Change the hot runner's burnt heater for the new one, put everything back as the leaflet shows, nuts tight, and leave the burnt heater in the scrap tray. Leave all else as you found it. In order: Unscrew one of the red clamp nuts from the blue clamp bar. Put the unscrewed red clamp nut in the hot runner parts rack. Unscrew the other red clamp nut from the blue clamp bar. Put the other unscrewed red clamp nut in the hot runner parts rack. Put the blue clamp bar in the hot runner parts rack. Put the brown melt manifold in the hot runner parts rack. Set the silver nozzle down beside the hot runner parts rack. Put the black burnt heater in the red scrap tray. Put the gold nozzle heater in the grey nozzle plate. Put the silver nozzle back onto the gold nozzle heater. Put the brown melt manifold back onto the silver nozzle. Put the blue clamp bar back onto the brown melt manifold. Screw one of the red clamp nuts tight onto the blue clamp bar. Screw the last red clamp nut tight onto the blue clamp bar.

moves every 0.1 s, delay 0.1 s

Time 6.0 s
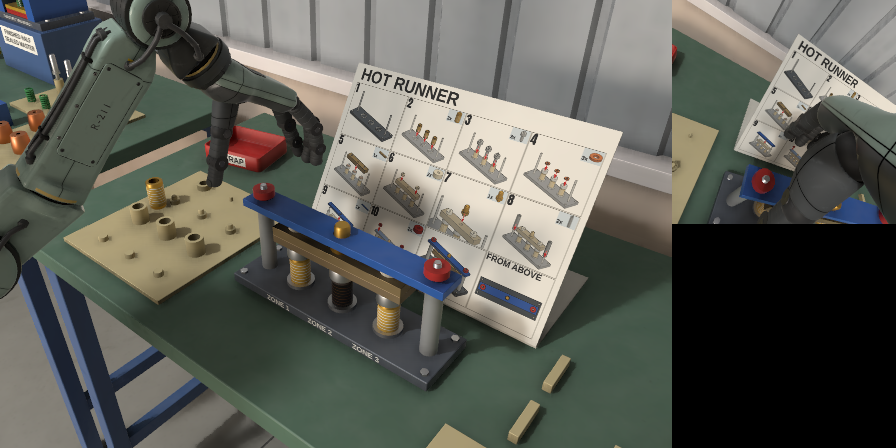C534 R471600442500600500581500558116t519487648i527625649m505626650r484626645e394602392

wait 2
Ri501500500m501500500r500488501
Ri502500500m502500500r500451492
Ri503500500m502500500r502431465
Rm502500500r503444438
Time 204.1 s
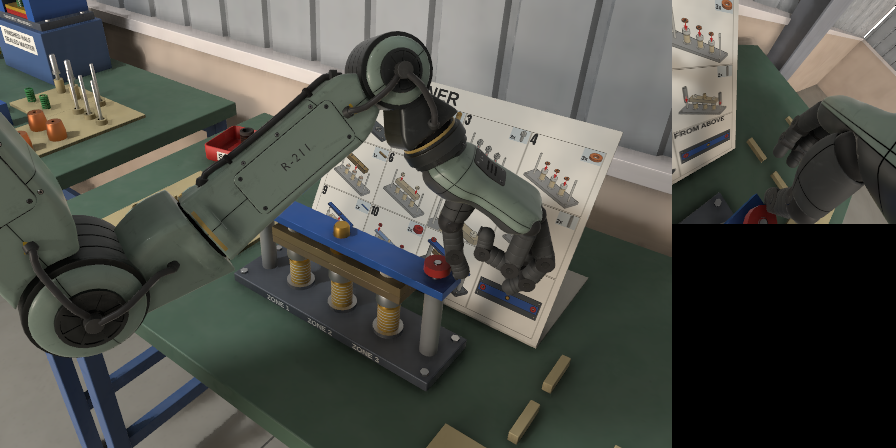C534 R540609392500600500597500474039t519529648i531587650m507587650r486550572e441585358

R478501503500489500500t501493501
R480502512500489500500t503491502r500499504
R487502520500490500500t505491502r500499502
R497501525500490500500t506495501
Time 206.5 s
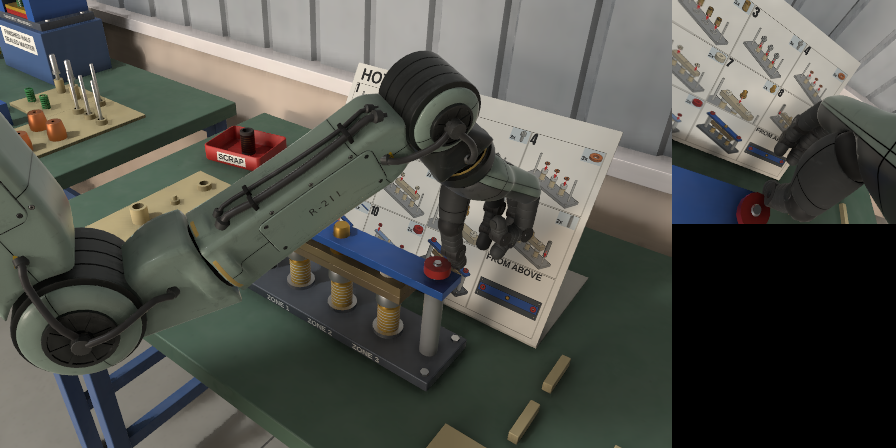C534 R538609401500600500577500564035t522535647i531589650m508588650r487549580e443585352

R475501496500489500500t496488502
R476501507500490500500t500490502
R484501517500490501500t504494501
R493501522500490501500t505498500
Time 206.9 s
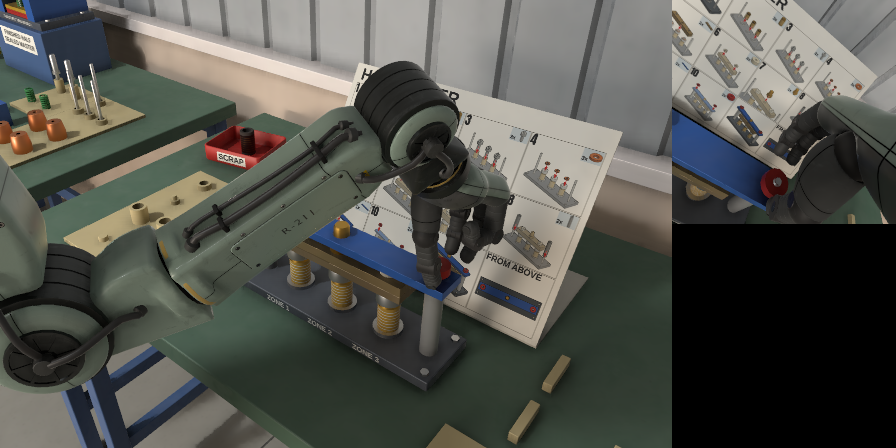C534 R529610400501600500566499575050t513520649i531589650m508588650r487549580e438587349

R502500523500490501500t505503500
R510500520500490500500t504508500
R518500511501489500500t501512499
R522500499501489500500t497513499
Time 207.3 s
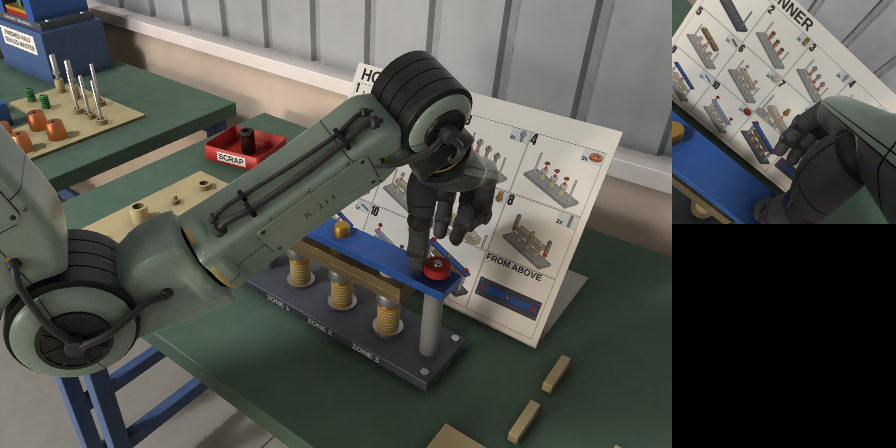C534 R530610409500600500553500585053t525516649i531589650m508588650r487549580e442585352

R517500486500490499500t491510499
R507501477500489500500t488502500
R494502476500489500500t490494500
R487502481500491500500t495488502
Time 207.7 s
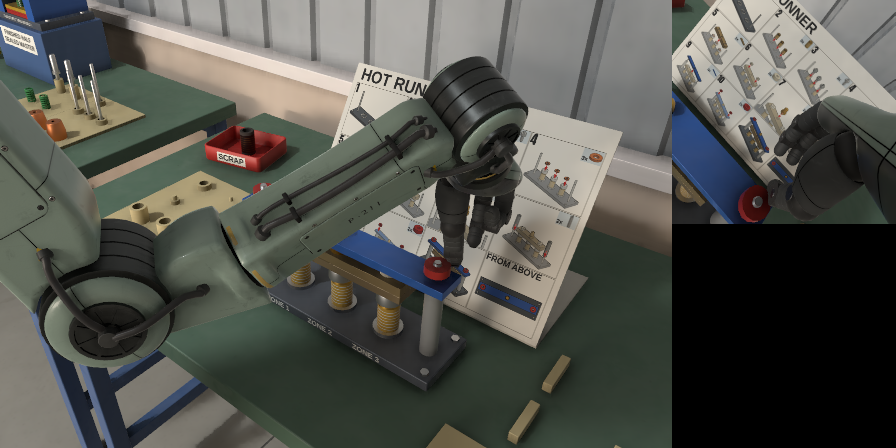C534 R535610404500600500539500592032t518537646i531589650m508588650r487549580e450583352

R489502491500495501500t500486502
R495501498t504489502
Rt505493501
R500500501500500500500t505497500
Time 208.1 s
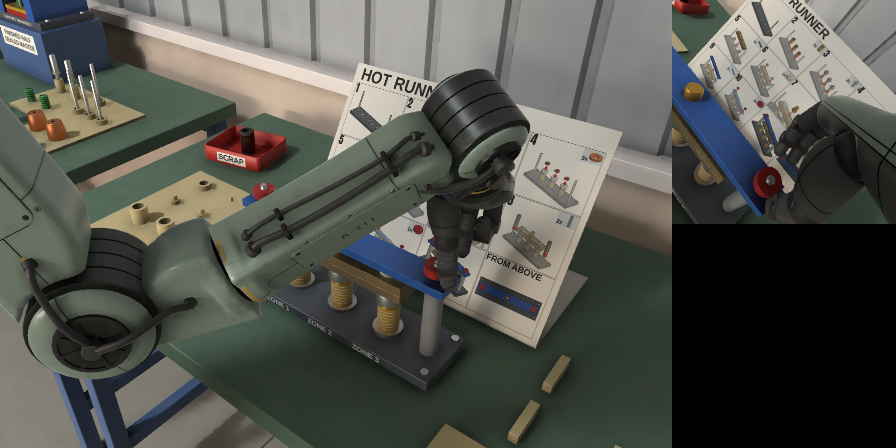C534 R531610400500600500533500594048t515521649i531589650m508588650r487549580e448583350

R498500500t504499500
R489500501t504501500
R483500505t503503500
R485500512t503505500
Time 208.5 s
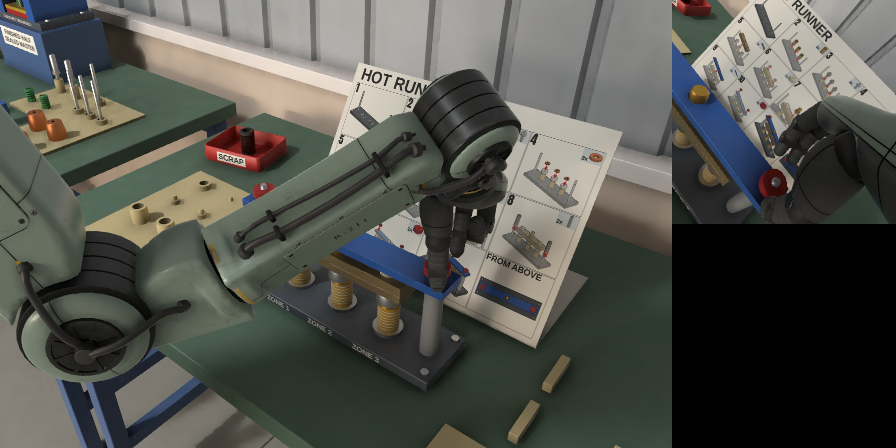C534 R528610401500600500533500594051t519518649i531589650m508588650r487549580e446584350

R493500518t502506500
R504500520t501506500
R513499519t499507500
R521499510t496507499
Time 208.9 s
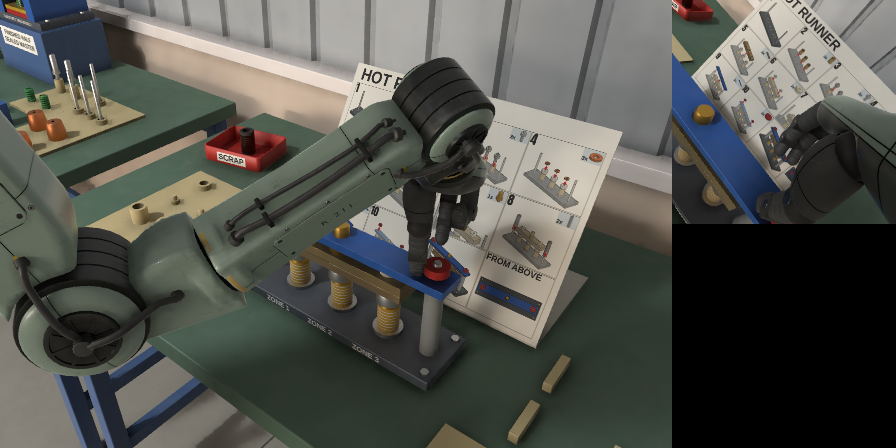C534 R526610408500600500533500594049t525520649i531589650m508588650r487549580e445584352

R524500498t493506499
R518500485t491501499
R508500477t492496500
R498501476t494491501
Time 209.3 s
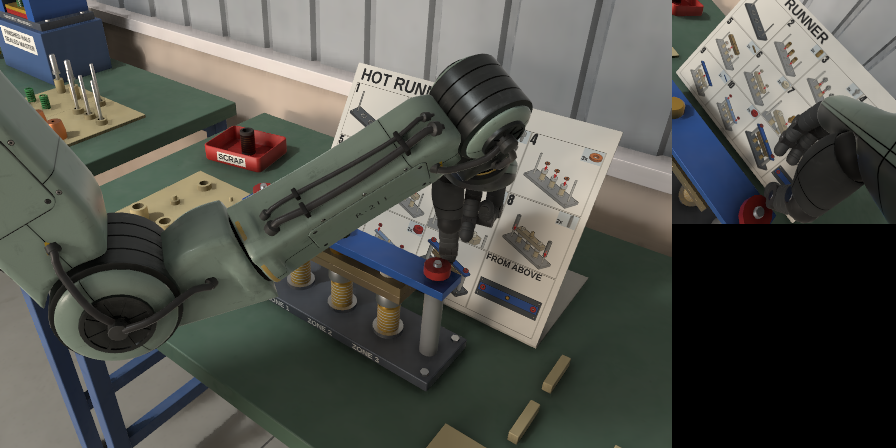C534 R534610407500600500533500594035t519534647i531589650m508588650r487549580e451582353

R488502480t498488502
R481501490t502488502
R479501501t505491501
R483501512t507496501
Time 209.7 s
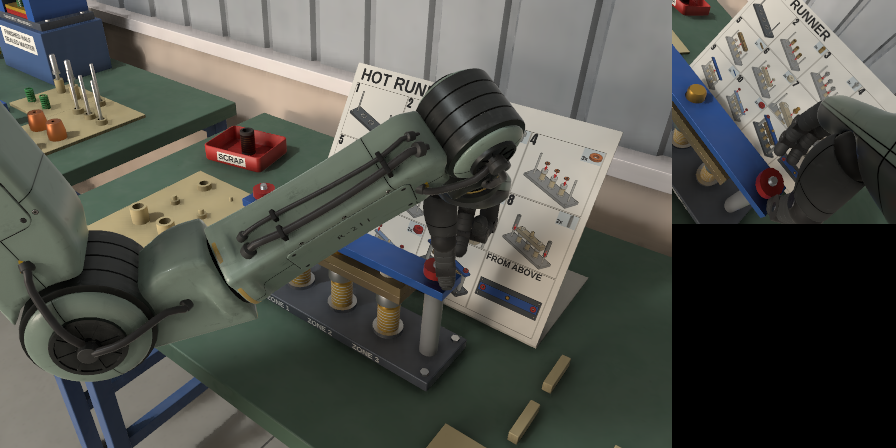C534 R529610400501600501533499594049t514521649i531589650m508588650r487549580e447584350

R490501519t506501501
R501500522t504505500
R511500520t502508500
R521499511t499510499
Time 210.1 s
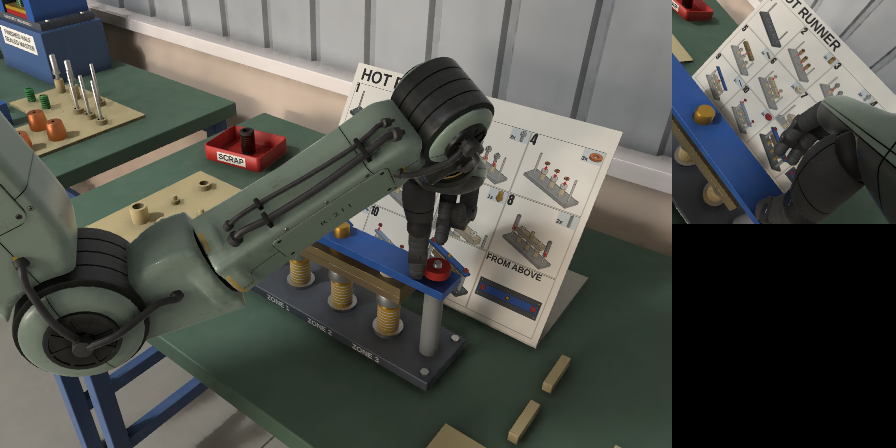C534 R526610408500600500533500594054t524515650i531589650m508588650r487549580e445584352

R525499500t495509499
R521500486t491504499
R512501477t491499500
R500501475t493494500
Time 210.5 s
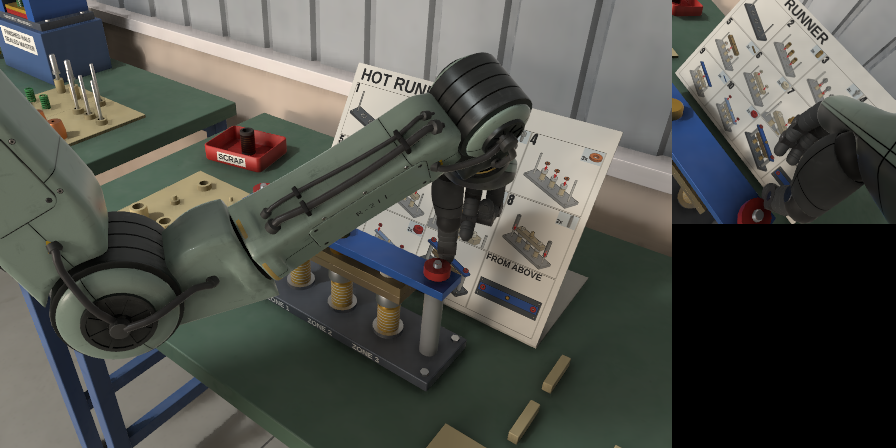C534 R534610407500600500533500594037t521532647i531589650m508588650r487549580e451582354

R489502480t497491501
R481501491t500492501
R479501501t504493501
R482501511t507497501
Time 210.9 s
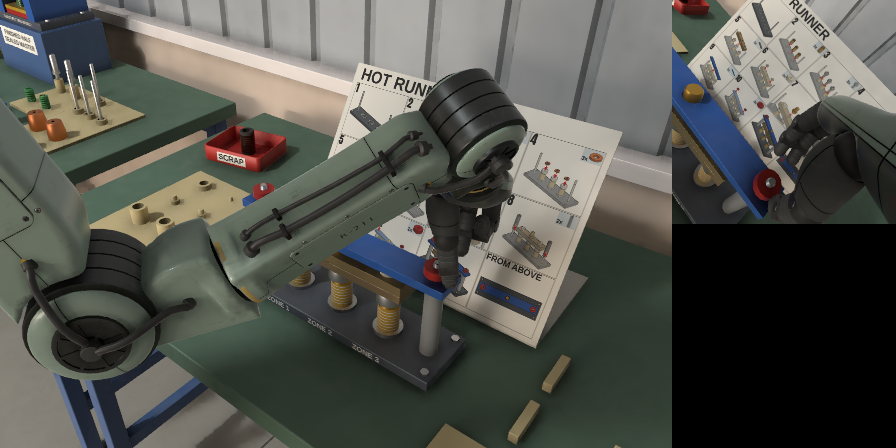C534 R530610401501600501533499594048t511522648i531589650m508588650r487549580e448584350

R487501519t510502501
R497499523t508508500
R509499521t505512500
R520500513t500512499
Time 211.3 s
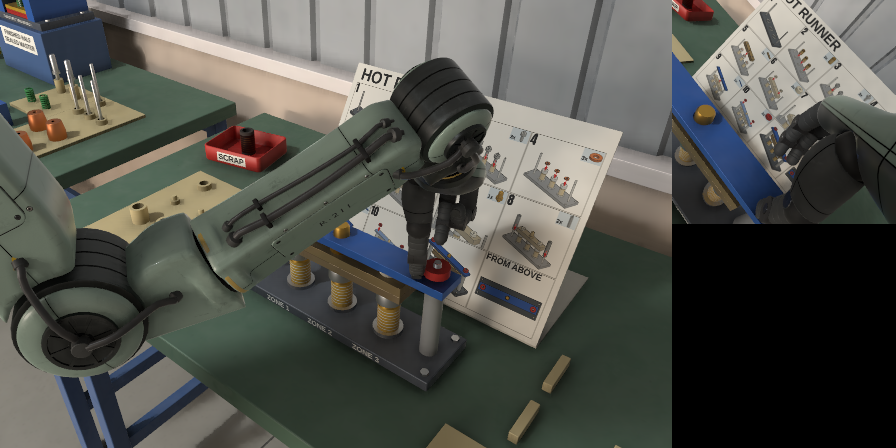C534 R526610408500600500533500594052t524517649i531589650m508588650r487549580e444584352

R524501501t497508499
R520500487t495504499
R511500478t495500500
R499501477t496495501
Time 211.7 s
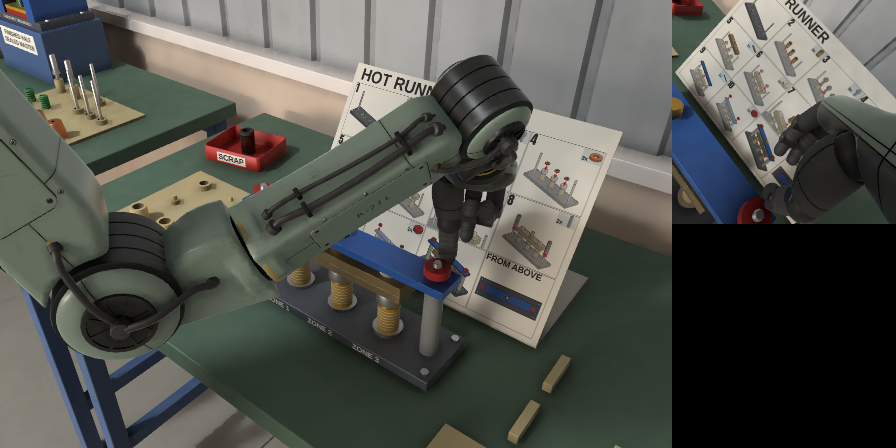C534 R534610407500600500533500594037t521532647i531589650m508588650r487549580e451582354

R488501478t498491502
R480501480t502489502
R477502482t505485502
R485500491t508490501
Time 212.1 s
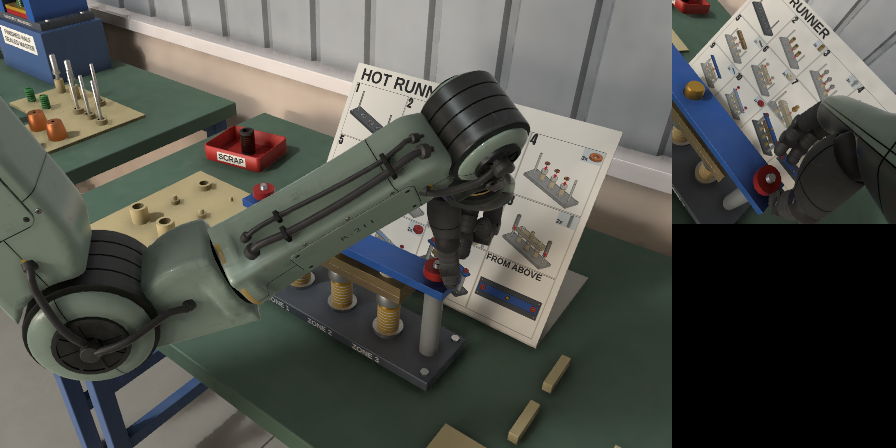C534 R530610398500600500533499594044t515526648i531589650m508588650r487549580e447584350

R495500498t503498500
Rt501502500
hold
Rt499502500
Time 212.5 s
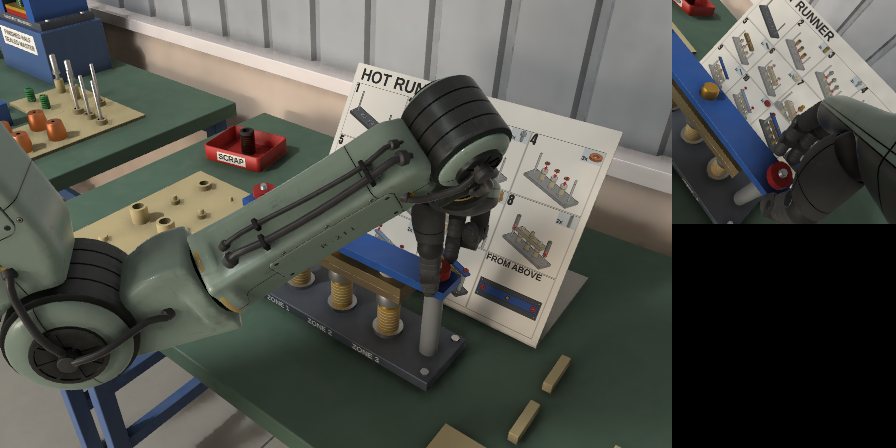C534 R527610397500600500533500594048t520522649i531589650m508588650r487549580e444585349

hold
R496500509
R493501523
R496501528
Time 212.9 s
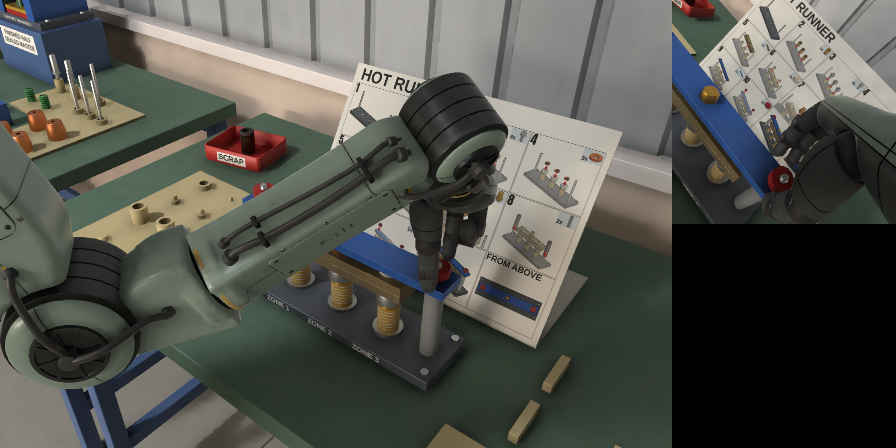C534 R526610400500600500533500594047t519523649i531589650m508588650r487549580e444585349

R502500526t501504500
R513501519
R523501510t498506499
R525501496t493505499
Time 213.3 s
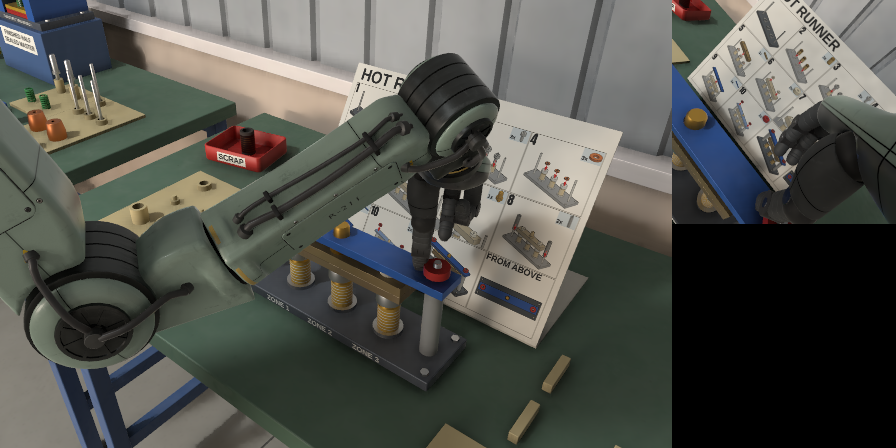C534 R528610410500600500533500594047t526523649i531589650m508588650r487549580e447584353

R521501482
R508502475t493494501
R493501475t497491501
R482501479t500493501
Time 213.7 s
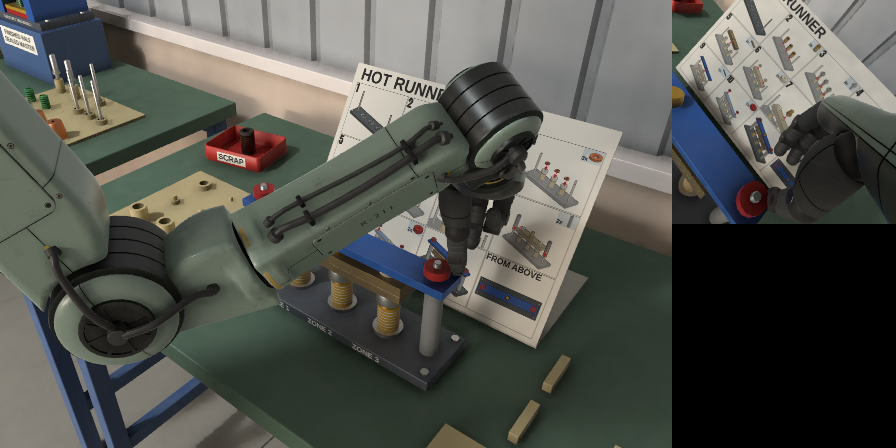C534 R535610403500600500533500594041t516529648i531589650m508588650r487549580e452582352

R477501482t504495501
R482501488
Rt502500500
Rt501501500
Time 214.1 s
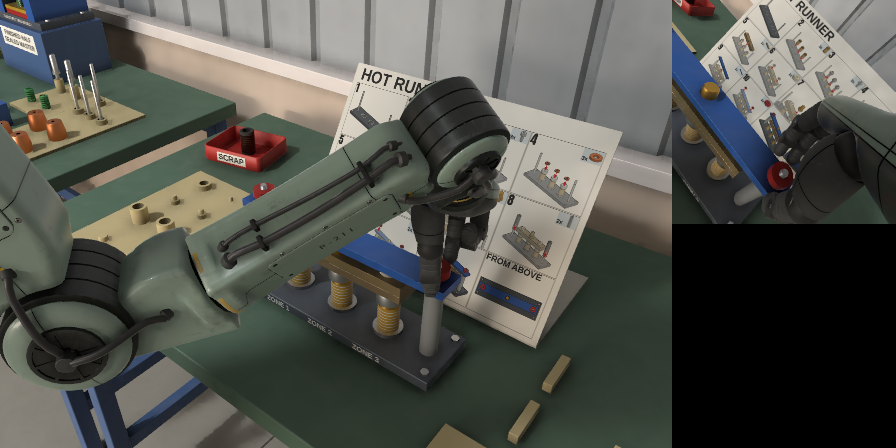C534 R526610397501600501533499594047t519523649i531589650m508588650r487549580e444585349

hold
hold
hold
Rt500503500i499496500m500497500
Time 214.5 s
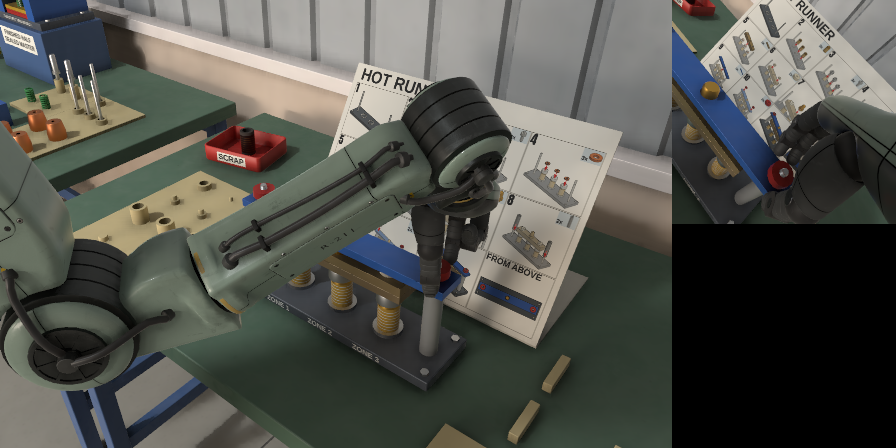C534 R527610397500600500533500594046t519524649i531589650m508588650r487549580e444585349

Rt500507500i499493500m500494500
R501500499500501500500t500509500i500490500m500491500
Rt500510500i500499500m500490500
R500500499t500505500i500500499m500495500
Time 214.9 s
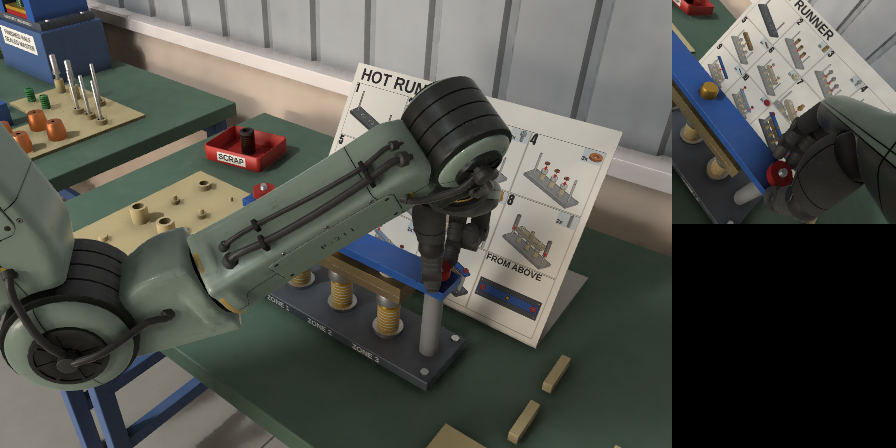C534 R527610397500600500534499594032t520531649i531584651m508580650r487549580e444585349

R500500499500502500500t500505500m500496500
R500501500500515500500t500509497i500492498m500495498r500500499
R500500501500530500500t502523492i499484497m499488495r500500497
R499500501500536500500t504535485i498479494m499483492r500500496
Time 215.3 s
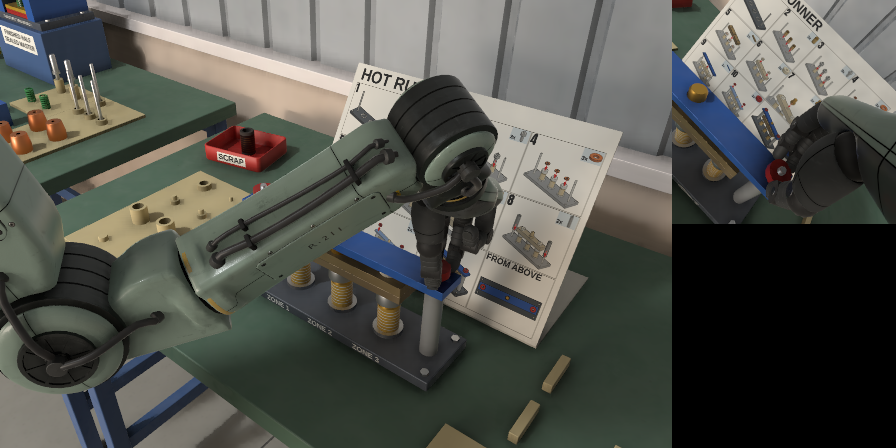C534 R527610397500600500549500587020t520538648i531579649m508574649r487549579e442586348

R499499501500536500500t506541480i497478493m499482491r500500496
R500499500500535499500t509542479m499480490r500500497
R500500500500535499500t511540481i496481493m498480490r500500497
R499499501500534500500t513535484i496483494m498483492r500500497
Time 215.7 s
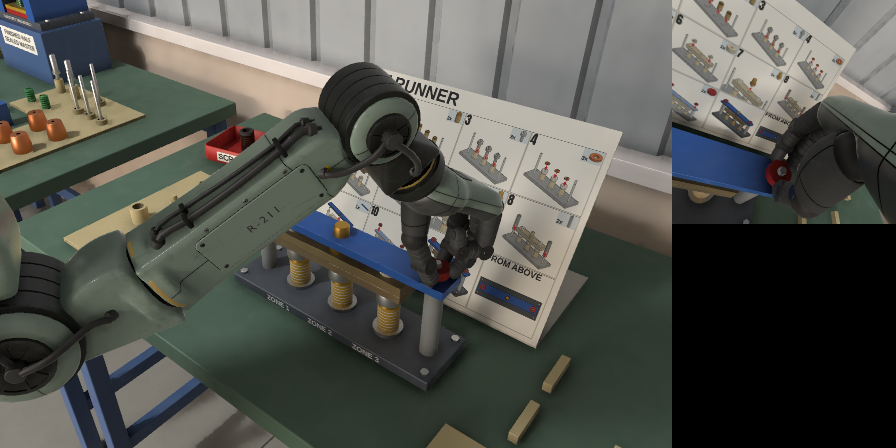C534 R527610396500600500587500549011t514542646i532575649m509569647r487549574e431588348

R499499503500534500500t513524491i497488496m499493497r500501497
R500500506499534499500t509517495i496485496m501496499r500501497
R500500507499534500500t509509499i498490498m500499501r500501497
R499500507500527500500t510502501i499495499m500502502r500501497
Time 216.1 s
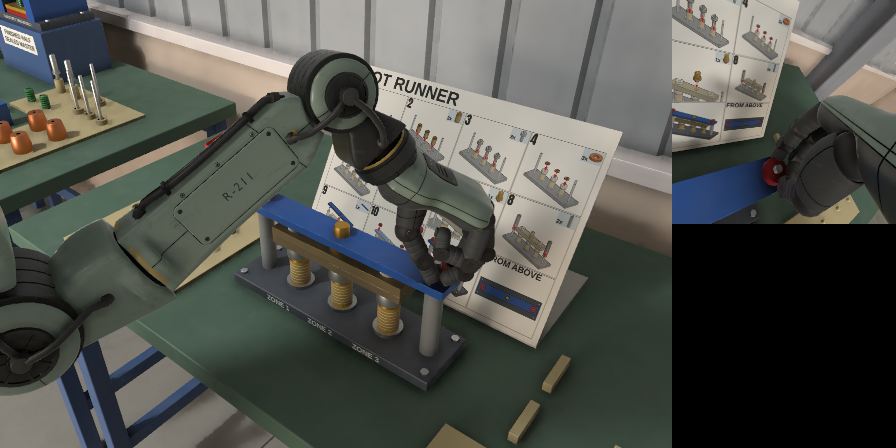C534 R527610395500600500600500499005t510547645i531576649m507566646r487550570e429588351

R499501506500513500500t511499502i499497500m500503502r500501497
Rt512497502m501503501r500501498
Rt512497502i499497499m501502501r500501501
Rt512497502r500500503
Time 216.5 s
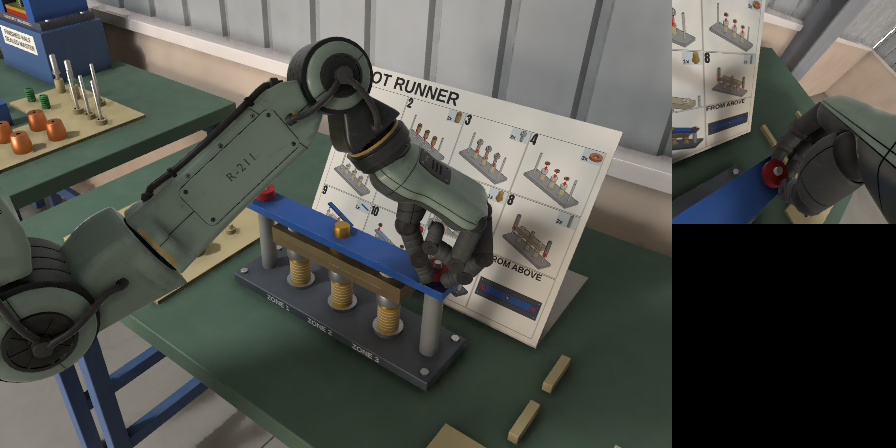C534 R527610396500600500598500481011t508544646i531578651m508570649r487551567e431588354

Rt511497501i499498499m500503500r500499504
R500501504500501500500t509492501i500506500m500511501r500498506
Rt505484501i500514500m500520501r500498508
R500500502t502482500i500516500m500520500r500499508
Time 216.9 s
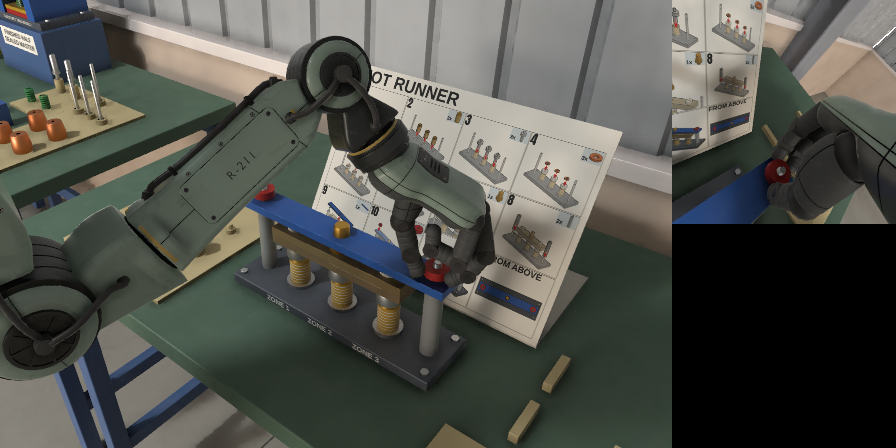C534 R527610397500600500598500480029t518533648i531582650m508579650r487549573e431588354

hold
R500500499r500500502
R500497499
R500493500500499500500
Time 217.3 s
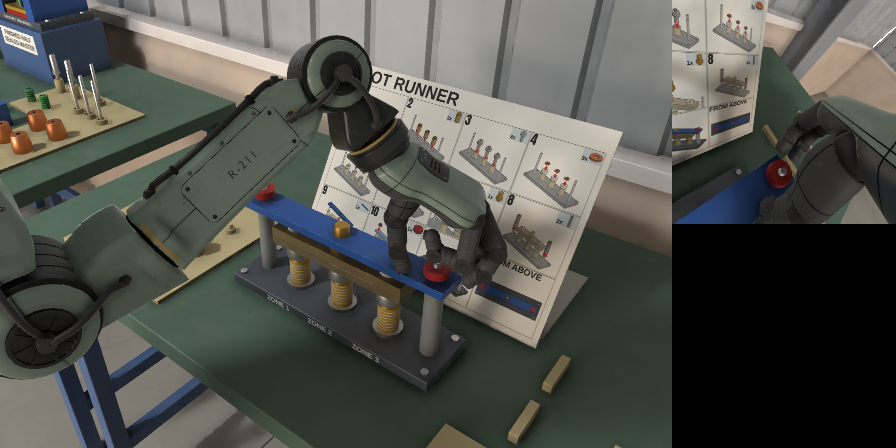C534 R527610397500600500598500480059t519517648i531595650m508595650r487549580e431588354

R500490500
R501488500
R501488500500498500500
R500490499500495500500
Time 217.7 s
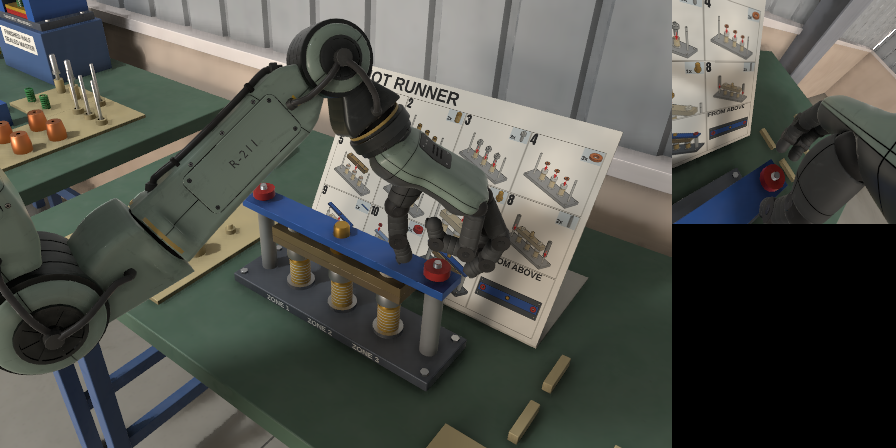C534 R527605397500600500598500481059t519517648i531595650m508595650r487549580e433587355

R498491496500492500500
R497491493500489500500
R496490491500486500500
R495489487500483500500
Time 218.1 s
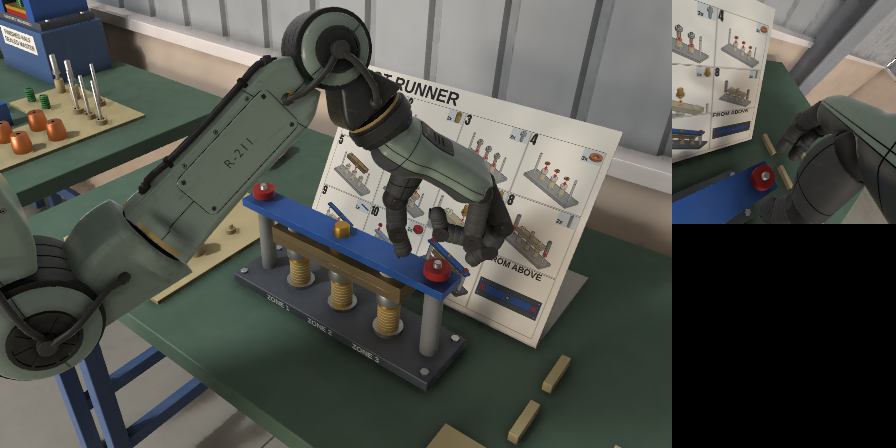C534 R526601395501600500600499496059t519517648i531595650m508595650r487549580e432587354

R494489485500482500500
R494491484500483500500
R494492483500483501500
R494493483500484501500
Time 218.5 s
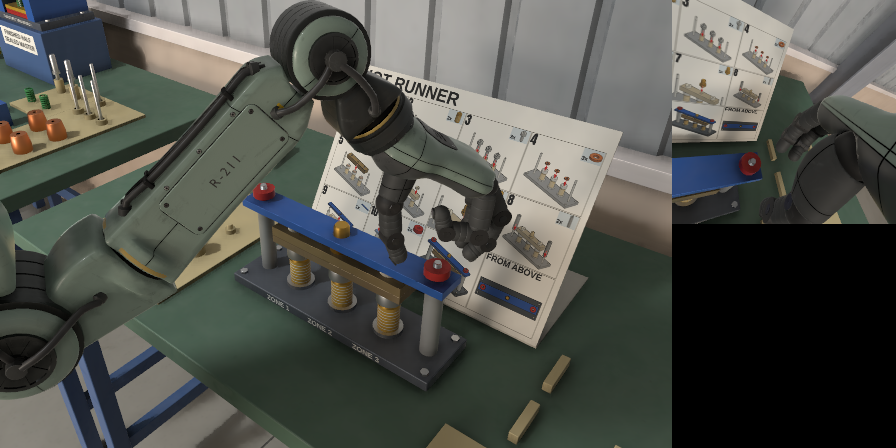C534 R523597388501600500597499523060t519517648i531595650m508595650r487549580e430588349

R494493484500485500500
R495494486500487500500
R496495489500490501500
R497496491500492501500
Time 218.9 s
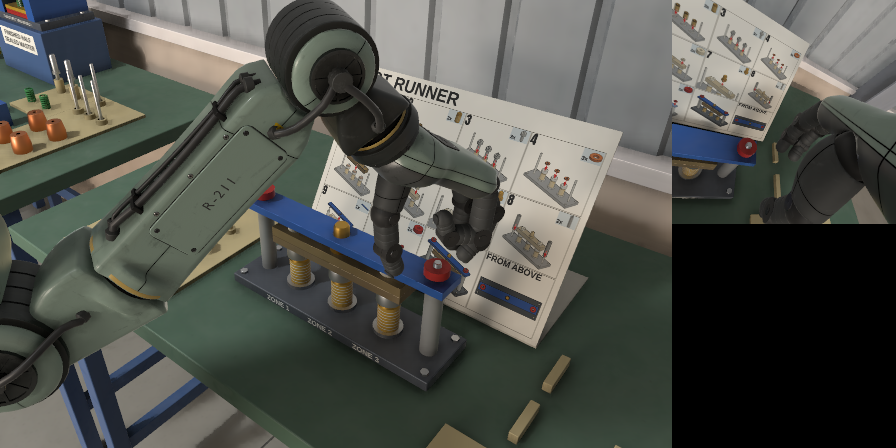C534 R521594381501600500590499544060t519517648i531595650m508595650r487549580e429589346

R499497494500494500500
R499499496500496500500
hold
R500500499
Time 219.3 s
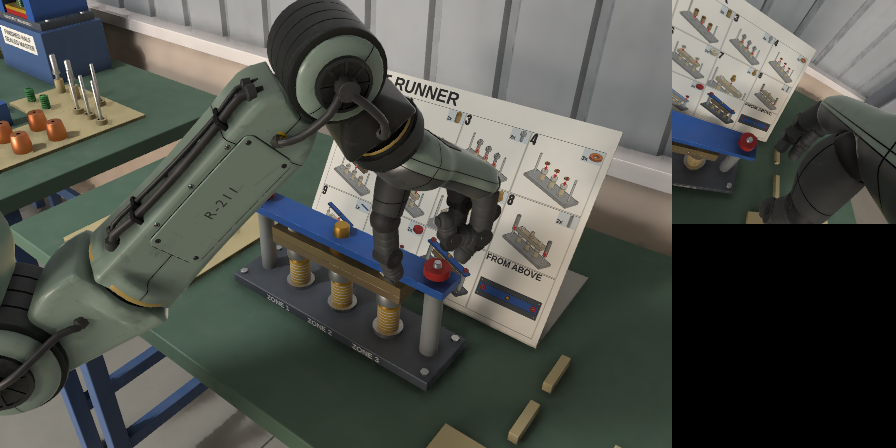C534 R520593379501600500586499551060t519517648i531595650m508595650r487549580e430588345

hold
hold
hold
hold
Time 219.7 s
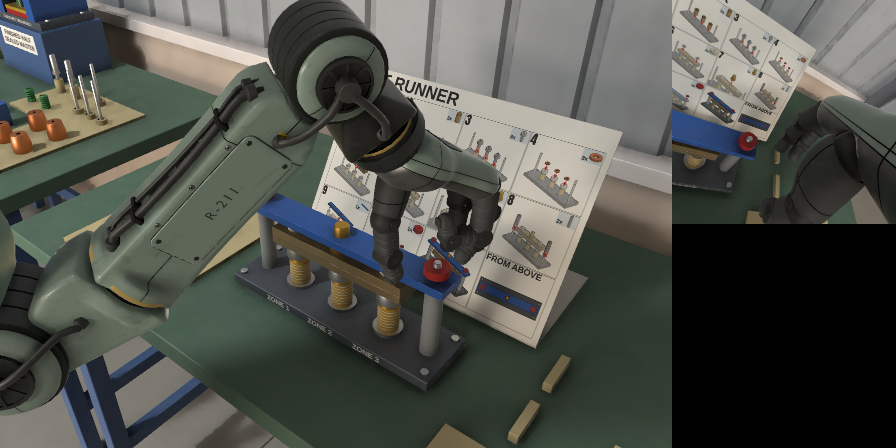C534 R520593379500600500586500551060t519517648i531595650m508595650r487549580e430588345

hold
hold
hold
hold
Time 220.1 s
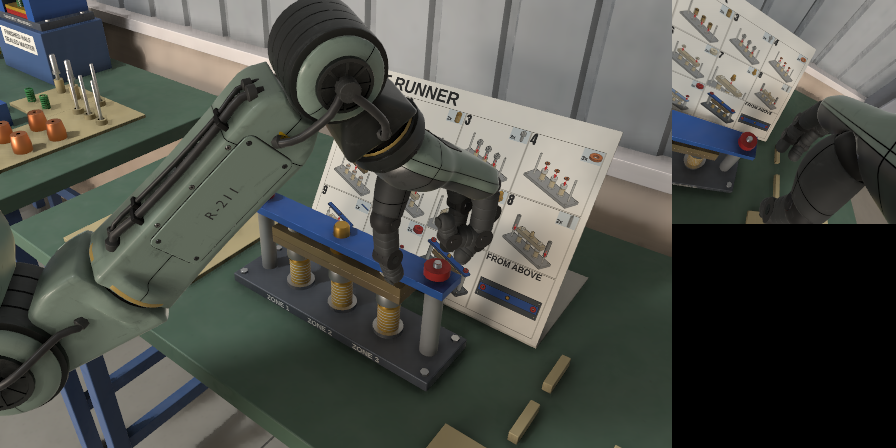C534 R520593379500600500586500551060t519517648i531595650m508595650r487549580e430588345

done
